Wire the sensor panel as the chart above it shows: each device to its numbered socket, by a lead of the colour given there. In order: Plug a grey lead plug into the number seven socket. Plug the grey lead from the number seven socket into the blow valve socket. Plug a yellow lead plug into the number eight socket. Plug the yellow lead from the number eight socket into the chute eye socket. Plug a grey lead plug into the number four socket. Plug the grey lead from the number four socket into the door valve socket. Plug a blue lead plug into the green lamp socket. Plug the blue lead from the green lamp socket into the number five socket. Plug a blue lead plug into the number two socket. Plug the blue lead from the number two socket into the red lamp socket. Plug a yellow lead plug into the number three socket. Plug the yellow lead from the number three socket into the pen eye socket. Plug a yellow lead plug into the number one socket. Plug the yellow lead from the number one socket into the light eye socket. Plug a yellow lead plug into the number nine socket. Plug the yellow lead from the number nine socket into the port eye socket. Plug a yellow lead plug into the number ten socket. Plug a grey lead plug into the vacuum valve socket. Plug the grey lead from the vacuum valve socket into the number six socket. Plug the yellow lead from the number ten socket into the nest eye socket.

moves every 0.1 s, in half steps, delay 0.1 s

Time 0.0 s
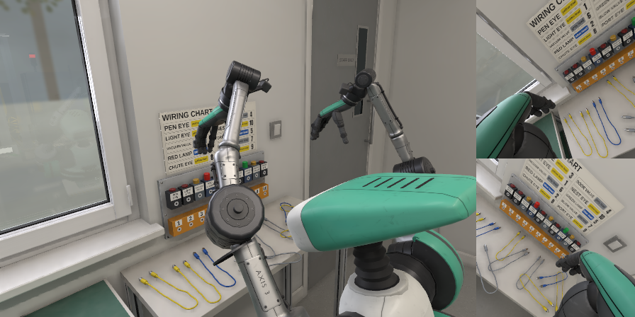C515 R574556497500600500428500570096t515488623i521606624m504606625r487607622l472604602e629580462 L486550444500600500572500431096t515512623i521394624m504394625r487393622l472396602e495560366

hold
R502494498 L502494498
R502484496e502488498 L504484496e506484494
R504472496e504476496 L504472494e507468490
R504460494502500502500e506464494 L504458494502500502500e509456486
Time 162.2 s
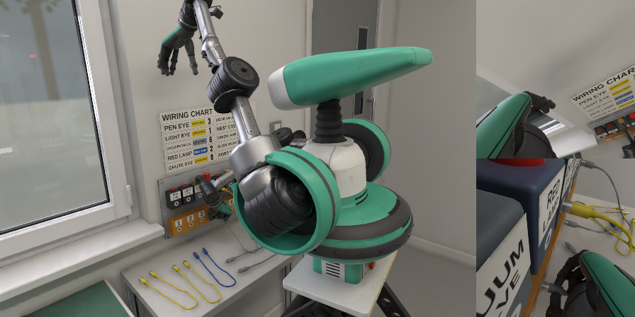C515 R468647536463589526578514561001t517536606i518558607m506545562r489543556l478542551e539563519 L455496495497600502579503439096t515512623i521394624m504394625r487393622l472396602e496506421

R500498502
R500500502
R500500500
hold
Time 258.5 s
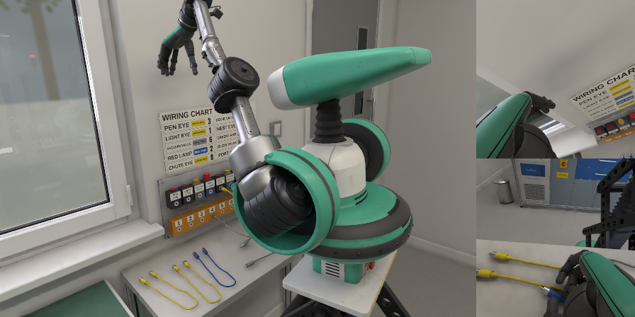C515 R556663548540586532544512411011t518528607i517566608m506544574r490540566l479539559e585570533 L454496495497600502579503439096t515512623i521394624m504394625r487393622l472396602e496506421

R496508502494500496500
R498510502496500496500
R500512502
R500512500
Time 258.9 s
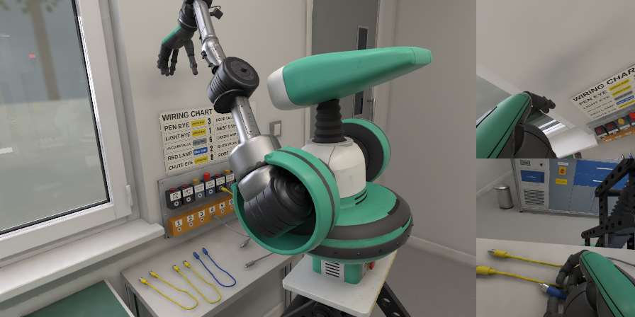C515 R555665549542586528544507411011t518528607i517566608m506544574r490540566l479539559e580571533 L454496495497600502579503439096t515512623i521394624m504394625r487393622l472396602e496506421

R500510500
R500508502
R498506504
R498504508
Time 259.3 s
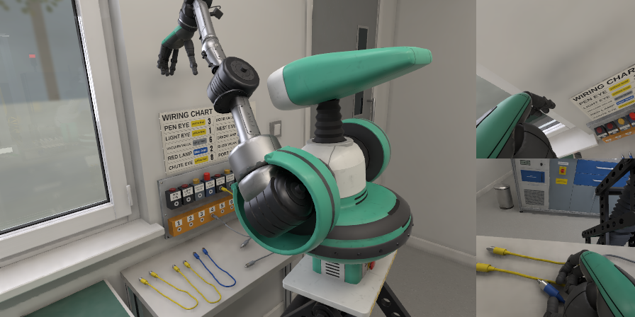C515 R555668549542586528545507411011t518528607i517566608m506544574r490540566l479539559e579573532 L454496495497600502579503439096t515512623i521394624m504394625r487393622l472396602e496506421

R497502510
R498502508
R498504506
R498506506
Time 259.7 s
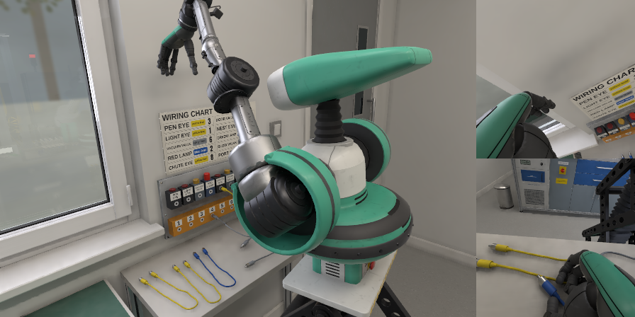C515 R555668551542586528544507411011t518528607i517566607m506544574r490540566l479539559e577574532 L454496495497600502579503439096t515512623i521394624m504394625r487393622l472396602e496506421

R500498500
R500498500i500500501
hold
hold
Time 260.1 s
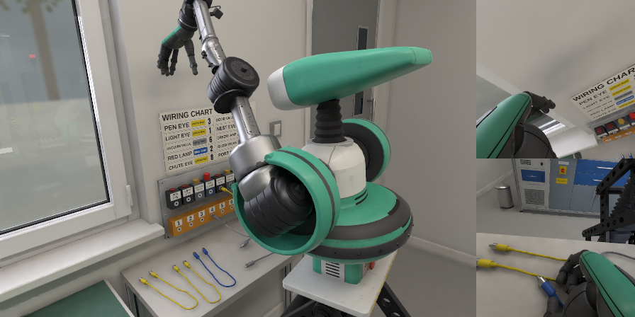C515 R554668551542586528544507411011t518528607i518566608m506544574r490540566l479539559e577574532 L454496495497600502579503439096t515512623i521394624m504394625r487393622l472396602e496506421

hold
hold
hold
R500498502
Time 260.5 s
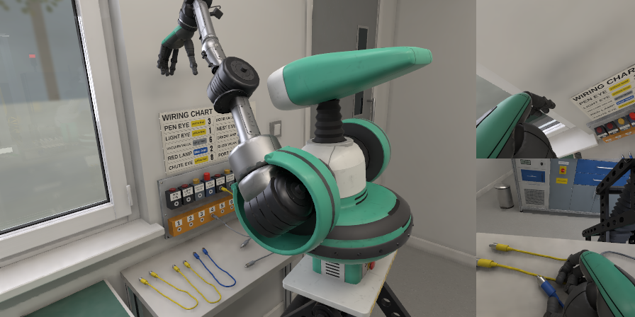C515 R554668551542586528544508411011t518528607i518566608m506544574r490540566l479539559e577574532 L454496495497600502579503439096t515512623i521394624m504394625r487393622l472396602e496506421

R500498502500502500500
R500498502500504500500
R498496500500506500500
R498494500500508500500
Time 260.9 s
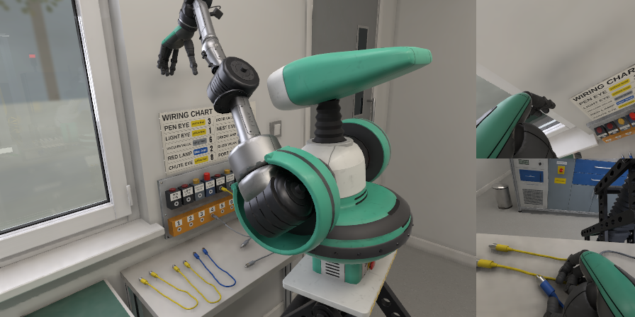C515 R554668551543586527543507410012t518528607i518566608m506544574r490540566l479539559e577574532 L454496495497600502579503439096t515512623i521394624m504394625r487393622l472396602e496506421

R500494502498510500500
R502496502498510500500
R502498500500512500500
R502498502500514502500
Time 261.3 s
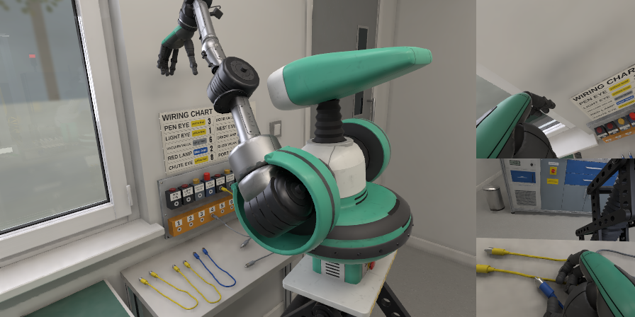C515 R554667551545586524536507407012t518528607i518566608m506544574r490540566l479539559e577574532 L454496495497600502579503439096t515512623i521394624m504394625r487393622l472396602e496506421

R504498504498514502500
R506500506498512500500
R508500506500514500500
R508500506500514500500
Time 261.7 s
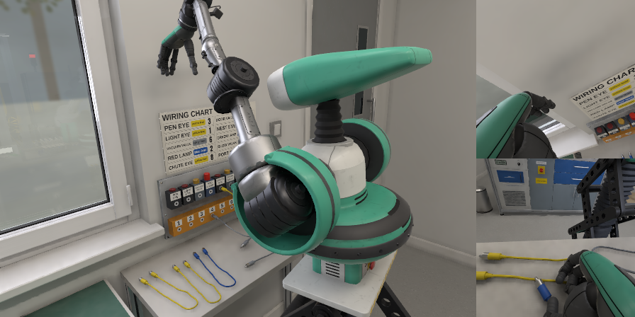C515 R555667552546587518527506404012t518528607i518566608m506544574r490540566l479539559e578574532 L454496495497600502579503439096t515512623i521394624m504394625r487393622l472396602e496506421

R508500506500514500500
R504500504498512502500
R504500504498510502500
R504504504500508500500
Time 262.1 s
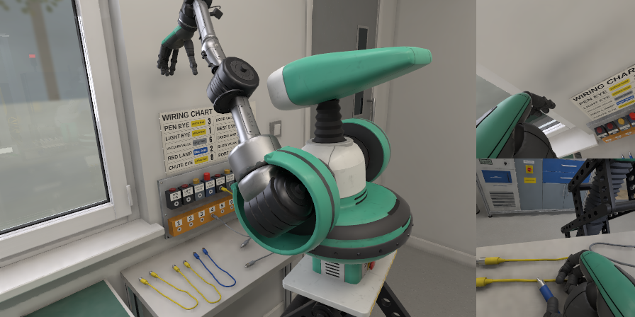C515 R556667553547587513517505402012t518528607i518566608m506544574r490540566l479539559e579575532 L454496495497600502579503439096t515512623i521394624m504394625r487393622l472396602e496506421

R502510502
R502512500
R500498500t499500501
R502496500
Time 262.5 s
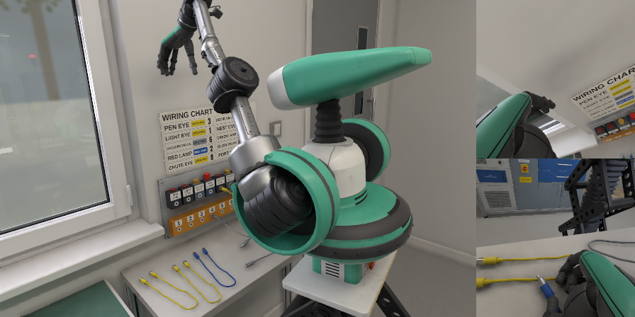C515 R557667553548587512514506401011t519529605i518566608m506544574r490540566l479539559e578576532 L454496495497600502579503439096t515512623i521394624m504394625r487393622l472396602e496506421

hold
hold
hold
hold
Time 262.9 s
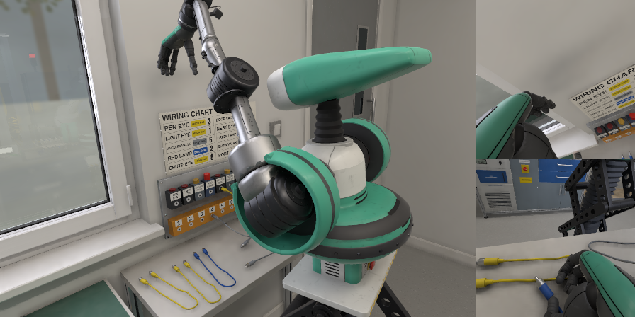C515 R557667553548587512514506401011t517529607i518566608m506544574r490540566l479539559e578576532 L454496495497600502579503439096t515512623i521394624m504394625r487393622l472396602e496506421

Rt500499500
hold
Rt500498500i500501500
R502496498
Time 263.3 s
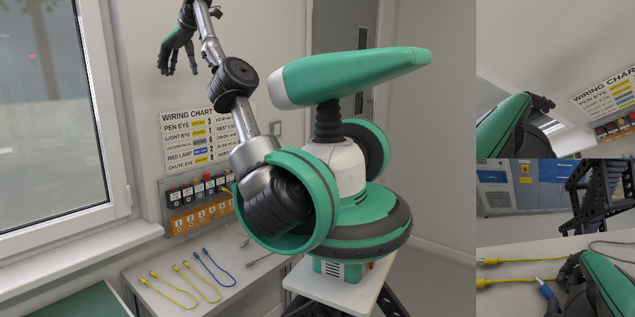C515 R557667553548587512514506401012t517528606i518566608m506544574r490540566l479539559e578576532 L454496495497600502579503439096t515512623i521394624m504394625r487393622l472396602e496506421

R502492498
R502488498
R502486498
R502484498504500504500
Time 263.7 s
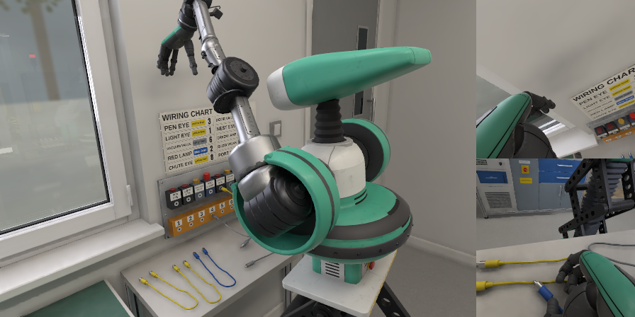C515 R557665553548587512514506401013t517527607i518567608m506544575r490540566l479539559e580575532 L454496495497600502579503439096t515512623i521394624m504394625r487393622l472396602e496506421

R504484498508502506500
R508482498511504511500t500501500
R510482499515504513500
R510484499515504513500
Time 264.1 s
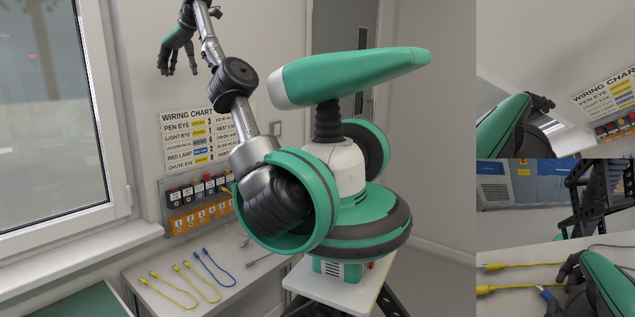C515 R558662553543589517512513402013t517527607i518567608m506544575r490540566l479539559e586571533 L454496495497600502579503439096t515512623i521394624m504394625r487393622l472396602e496506421

R508486498515504513500
R508488498515506513500
R506490498513506513500
R506494498511508511500
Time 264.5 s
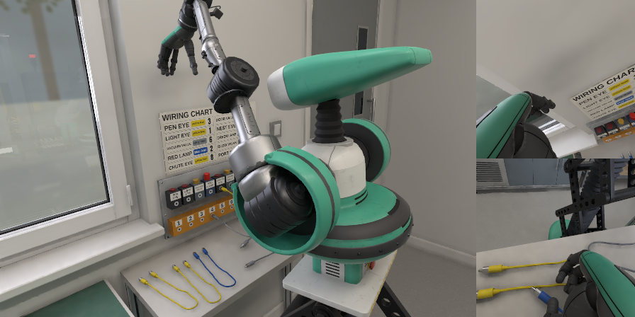C515 R560659553535590527507526404013t517528607i518567608m506544575r490540566l479539559e597567532 L454496495497600502579503439096t515512623i521394624m504394625r487393622l472396602e496506421

R506498498508512506500
R504500500504516504500
R502500500500520502500
R502500500498520500500
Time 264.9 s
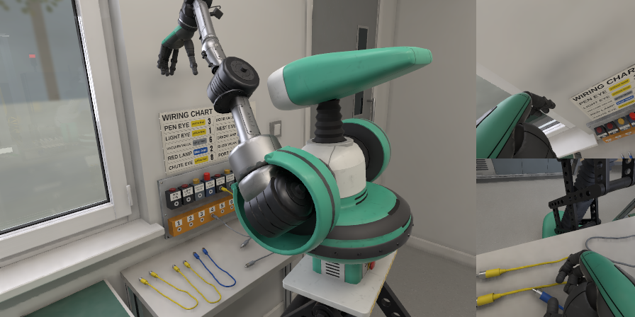C515 R560659553533590528496531405013t517528607i518567608m506544575r490540566l479539559e603565531 L454496495497600502579503439096t515512623i521394624m504394625r487393622l472396602e496506421

R502500500498520500500
R502500502500520500500
R500500502500522500500
R500500500500522500500
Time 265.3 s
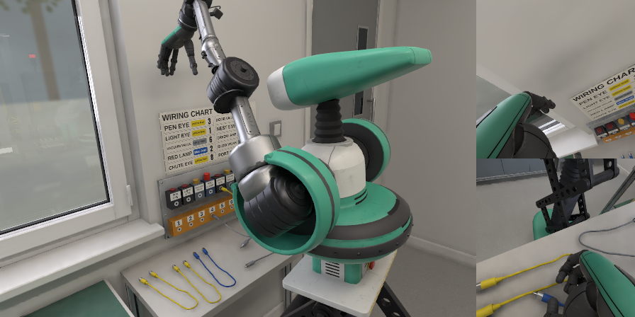C515 R561659553537590521481530406013t517528607i518567608m506544575r490540566l479539559e604565530 L454496495497600502579503439096t515512623i521394624m504394625r487393622l472396602e496506421

R500498500498520500500
R500498502496518500500
R498500502492512498500
R498502502486502495500
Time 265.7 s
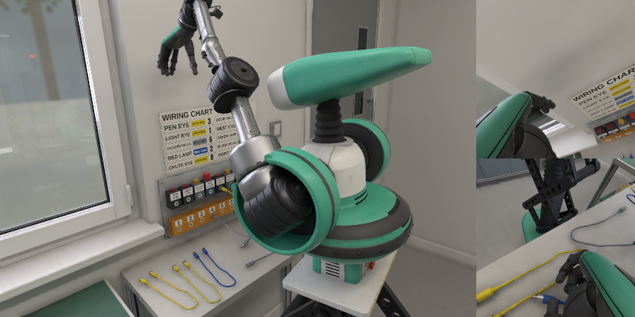C515 R561659553540590514468528409013t517528607i518567608m506544575r490540566l479539559e604566530 L454496495497600502579503439096t515512623i521394624m504394625r487393622l472396602e496506421

R496504504480498495500
R496506504480498495500
R496508506482496495500
R496508506482496495500
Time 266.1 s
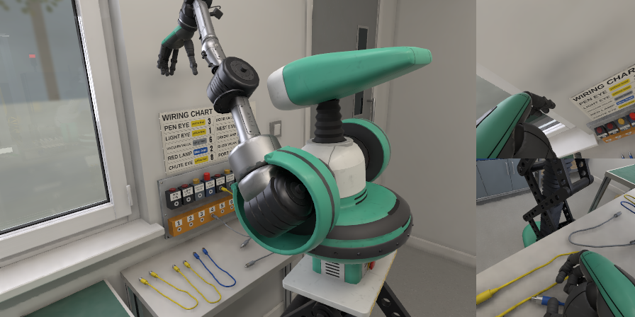C515 R560660553544590502470517406013t517528607i518567608m506544575r490540566l479539559e597569532 L454496495497600502579503439096t515512623i521394624m504394625r487393622l472396602e496506421

R494506506486498497500
R494506506488498497500
R494504504492498498500
R496502502494498498500
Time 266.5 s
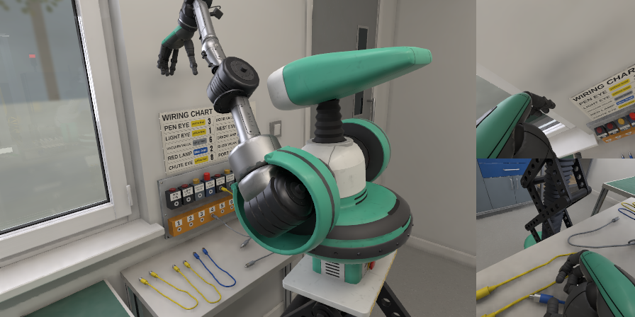C515 R559662554546589493472507404013t517528607i518567608m506544575r490540566l479539559e588573532 L454496495497600502579503439096t515512623i521394624m504394625r487393622l472396602e496506421

R498500500496500500500
R500500500498500500500
hold
hold
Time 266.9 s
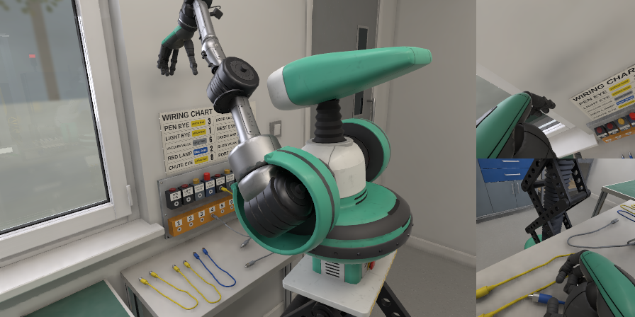C515 R559662554546588491472505404013t517528607i518567608m506544575r490540566l479539559e585574532 L454496495497600502579503439096t515512623i521394624m504394625r487393622l472396602e496506421

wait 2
R502500500500498500500
R504502500498496498500
R506504500498496498500
R506506500498494500500
R508506502498492500500
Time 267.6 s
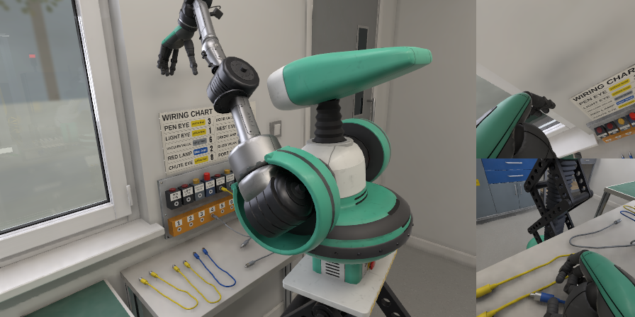C515 R560662554547588491474504403013t517528607i518567608m506544575r490540566l479539559e585575532 L454496495497600502579503439096t515512623i521394624m504394625r487393622l472396602e496506421

R510506503496490498500
R508506500496490498500
R506508500496490498500
R504510500496490498500
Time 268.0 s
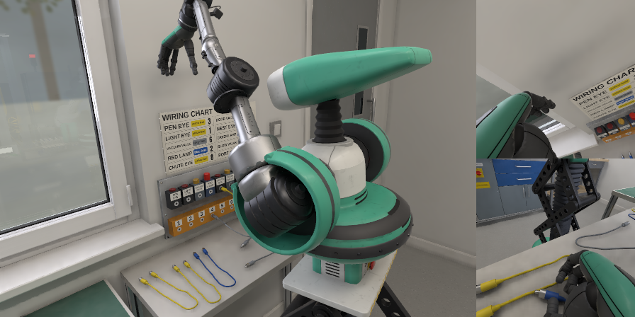C515 R561664555548587492481502402013t517528607i518567608m506544575r490540566l479539559e583576532 L454496495497600502579503439096t515512623i521394624m504394625r487393622l472396602e496506421

R502510500498492498500
R502510500
R500510500500498500500
R500512500
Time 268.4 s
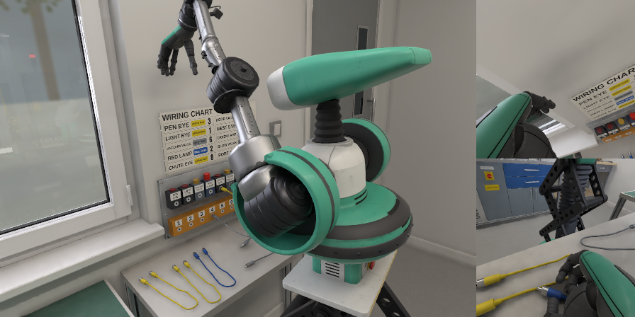C515 R562666555550586494486501401013t517528607i518567608m506544575r490540566l479539559e580578531 L454496495497600502579503439096t515512623i521394624m504394625r487393622l472396602e496506421

R500510500
R500510500
R498510500
R500508500
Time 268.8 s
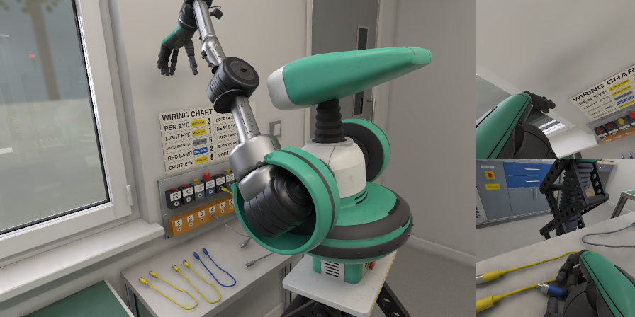C515 R562668555550587494487501401013t517528607i518567608m506544575r490540566l479539559e578580530 L454496495497600502579503439096t515512623i521394624m504394625r487393622l472396602e496506421

R500498500i499500500
hold
hold
hold
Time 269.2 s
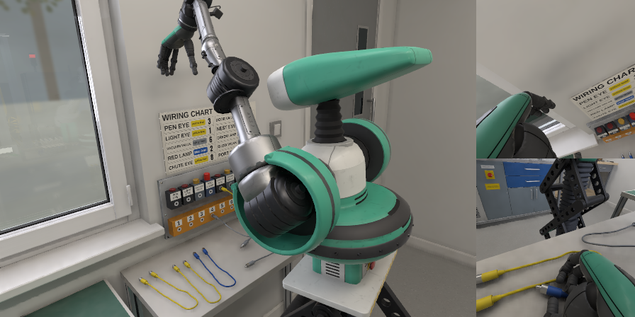C515 R562669555550587494487500401012t517528607i517567608m506544575r490540566l479539559e578580530 L454496495497600502579503439096t515512623i521394624m504394625r487393622l472396602e496506421

hold
hold
hold
hold
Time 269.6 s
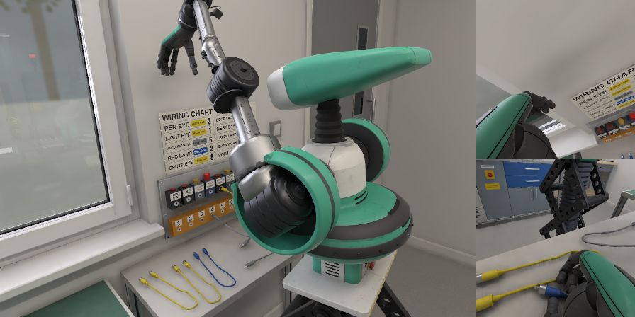C515 R562669555550587494487501401012t517528607i517567608m506544575r490540566l479539559e578580530 L454496495497600502579503439096t515512623i521394624m504394625r487393622l472396602e496506421

hold
R500498500
R500496500
R500496502
R500496504
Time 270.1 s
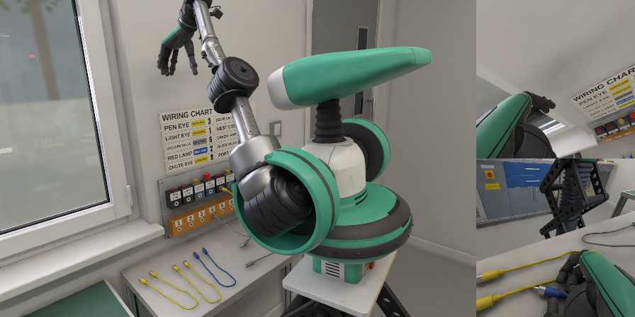C515 R562668555550587494487501401012t517528607i517567608m506544575r490540566l479539559e578580530 L454496495497600502579503439096t515512623i521394624m504394625r487393622l472396602e496506421

R502498506
R504500508
R504502506
R502502504
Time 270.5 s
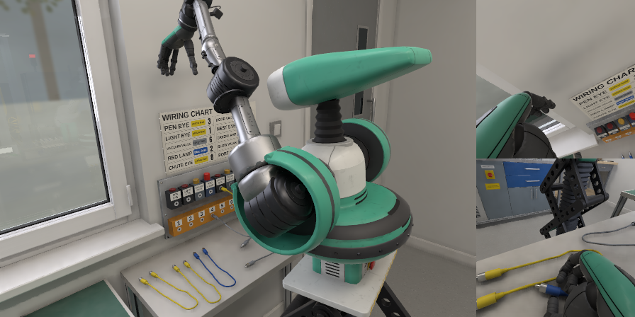C515 R562668556550587494487501401012t517528607i517567608m506544575r490540566l479539559e577581530 L454496495497600502579503439096t515512623i521394624m504394625r487393622l472396602e496506421

R500502504
R500504502
R500506500
R500508500
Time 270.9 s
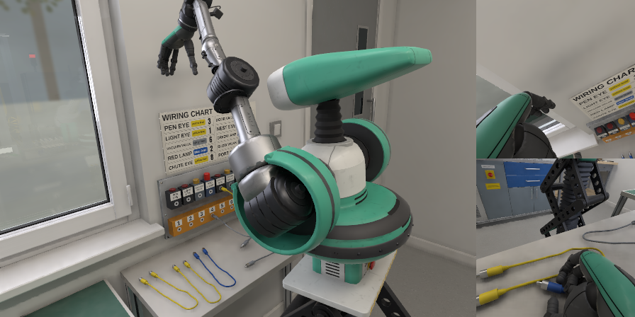C515 R563669557550587494487501401012t517528607i517567608m506544575r490540566l479539559e576582530 L454496495497600502579503439096t515512623i521394624m504394625r487393622l472396602e496506421

R500500500
Rt500499500
hold
hold
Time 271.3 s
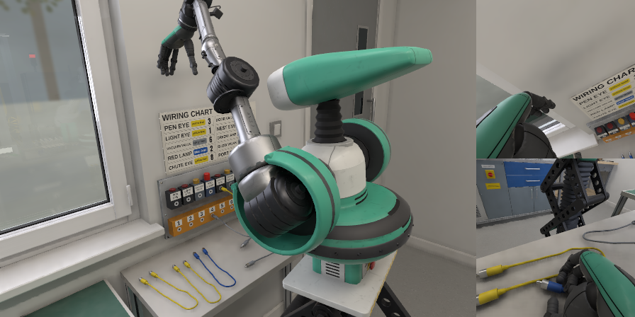C515 R563669557550587494487501401012t518528606i517567608m506544574r490540566l479539559e576582529 L454496495497600502579503439096t515512623i521394624m504394625r487393622l472396602e496506421

hold
hold
hold
Rt500503500i500497500
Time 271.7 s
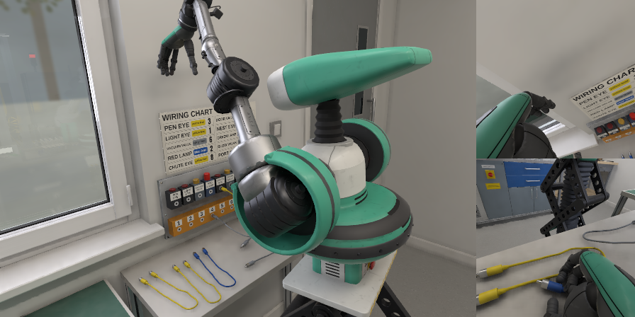C515 R563669557550587494487500401013t518527606i517567608m506544574r490540566l479539559e576582529 L454496495497600502579503439096t515512623i521394624m504394625r487393622l472396602e496506421

Rt500505500i501495500
hold
R502500500i501495500
Ri500495500
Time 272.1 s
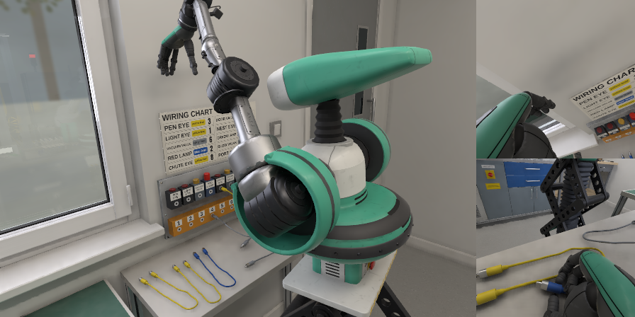C515 R563669557550587494487500401008t518531606i518563608m506544574r490540566l479539559e576582529 L454496495497600502579503439096t515512623i521394624m504394625r487393622l472396602e496506421

Rt500501500i500495500
Rt500502500i500495500
Rt500503500i500499500
Rt500501499i500498499
